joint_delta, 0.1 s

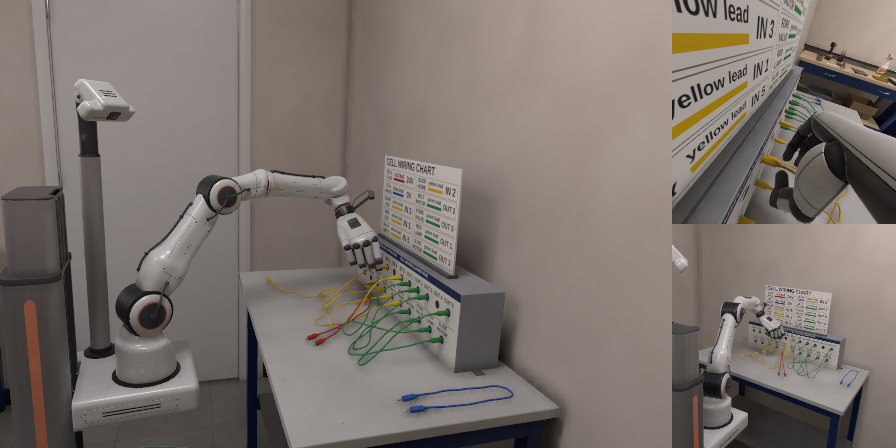R joints -18 30 67 -73 102 94, 747 46 129, 34 -4 -94, -12 -99 0, 8, tips 24 46 155, 25 88 157, 9 62 106, -14 57 94, -31 56 85. Torso joints 284. Base. Camera 66 -1282 573, 37 91 -20, 93 -37 4

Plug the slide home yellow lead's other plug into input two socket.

R495481504493515483501t500500500i500500499m500500500r500500500l500500500 B500500500
